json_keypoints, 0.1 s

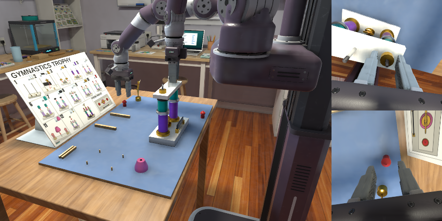R 602 -187 75, 0 0 -100, 100 -1 0, 42. L 308 -69 214, 0 0 -100, 10 -99 0, 35. Base. Camera 41 790 471, 30 -86 -40, -94 -33 0
{"right": {"points": [602.0, -187.3, 195.2, 570.3, -186.8, 75.3, 632.8, -187.4, 75.1]}, "left": {"points": [308.3, -68.7, 333.5, 311.0, -96.4, 213.6, 305.3, -41.4, 213.5]}, "base": [0.0, 0.0, 0.000]}

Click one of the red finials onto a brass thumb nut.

{"right": {"points": [602.1, -187.0, 195.4, 570.4, -186.7, 75.5, 632.9, -187.3, 75.3]}, "left": {"points": [308.3, -68.8, 333.4, 322.7, -92.3, 213.4, 293.4, -45.4, 213.4]}, "base": [0.0, -0.1, 0.000]}
